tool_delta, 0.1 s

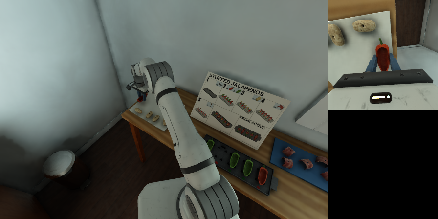R -153 698 725, 0 100 0, -79 0 61, 34. Base. Head -9 48. Camera 1568, 0 75 66, 100 0 0

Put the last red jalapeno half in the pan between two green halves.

R501470464500500518496 B500500500
